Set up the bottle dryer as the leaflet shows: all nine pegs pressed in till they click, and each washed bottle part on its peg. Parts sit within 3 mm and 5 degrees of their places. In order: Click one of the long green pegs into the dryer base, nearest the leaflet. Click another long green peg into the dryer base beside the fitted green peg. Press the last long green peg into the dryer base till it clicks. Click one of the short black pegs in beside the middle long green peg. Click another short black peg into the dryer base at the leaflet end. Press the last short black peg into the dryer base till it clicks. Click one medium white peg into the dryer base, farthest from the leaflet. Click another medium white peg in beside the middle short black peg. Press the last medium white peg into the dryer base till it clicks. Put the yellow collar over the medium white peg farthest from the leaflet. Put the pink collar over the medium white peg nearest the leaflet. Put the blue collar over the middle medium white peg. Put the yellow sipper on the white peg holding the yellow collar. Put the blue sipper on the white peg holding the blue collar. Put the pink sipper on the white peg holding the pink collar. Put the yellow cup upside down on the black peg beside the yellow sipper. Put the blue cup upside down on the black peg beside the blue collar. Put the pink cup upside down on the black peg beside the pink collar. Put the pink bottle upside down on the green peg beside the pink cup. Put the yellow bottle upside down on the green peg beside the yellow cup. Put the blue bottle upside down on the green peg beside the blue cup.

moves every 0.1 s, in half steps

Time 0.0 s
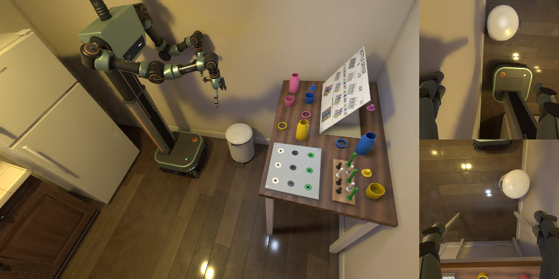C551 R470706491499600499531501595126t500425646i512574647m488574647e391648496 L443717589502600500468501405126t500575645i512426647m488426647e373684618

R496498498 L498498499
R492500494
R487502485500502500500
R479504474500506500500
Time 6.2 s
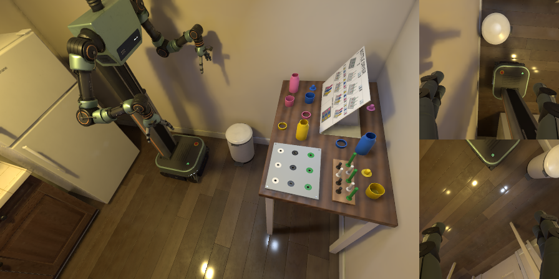C551 R383705431499600500585501553126t500425646i512574647m488574647e305656434 L449702573502600500468501405126t500575645i512426647m488426647e379669601

B537453500
B539450500
B541446501
B540447501
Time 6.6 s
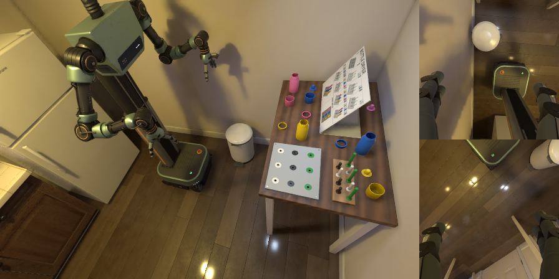C551 R393706405498600500585501553126t500425646i512574647m488574647e314656409 L458702547501600500468501405126t500575645i512426647m488426647e388669575

B540447500
B539450500
B538451500
B534455500
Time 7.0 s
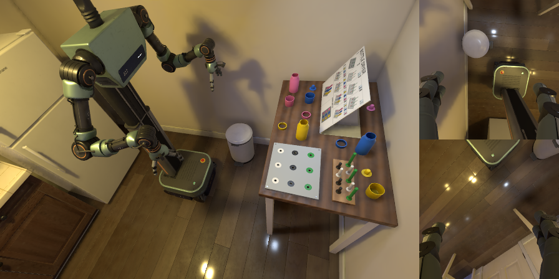C551 R402706378499600500585501553126t500425646i512574647m488574647e323656382 L467702520502600501468501405126t500575645i512426647m488426647e398669549

B530461500
B525468501
B519475501
B513483500
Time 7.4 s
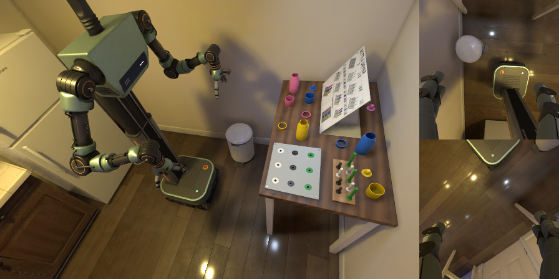C551 R409706360498600500585501553126t500425646i512574647m488574647e329656365 L473702502501600501468501405126t500575645i512426647m488426647e403669532

B507491500
B504497503
B508496510
B517492521
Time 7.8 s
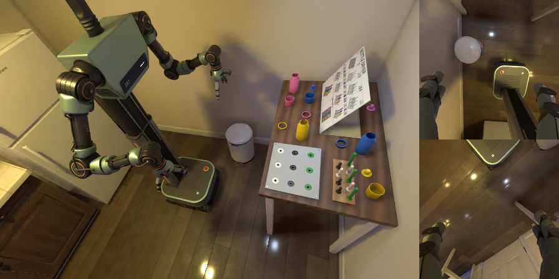C551 R411705359499600500584501554126t500425646i512574647m488574647e333656361 L474702502502600500470501405126t500575645i512426647m488426647e405669529

B527487532
B537483543
B545479553
B550477559
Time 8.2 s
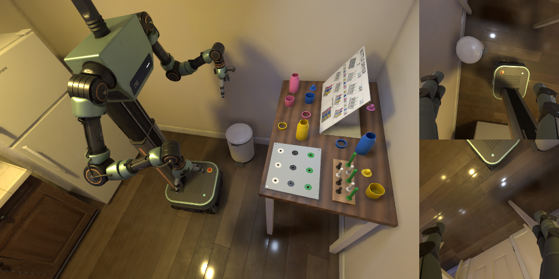C551 R437706355499600500577501564126t500425646i512574647m488574647e359656348 L481702504502600501482501402126t500575645i512426647m488426647e409669523

B554476565
B559475571
B560475572
B563473575
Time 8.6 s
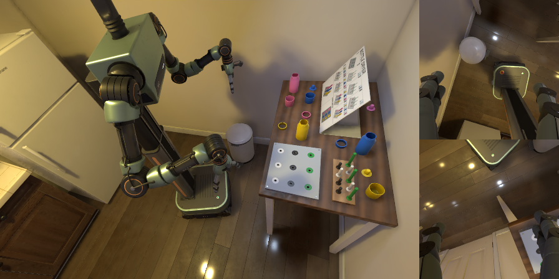C551 R479706357499600500562501579126t500425646i512574647m488574647e404656333 L491702512501600501502501400126t500575645i512426647m488426647e417669516

B561474572
B560474571
B555477565
B549479559
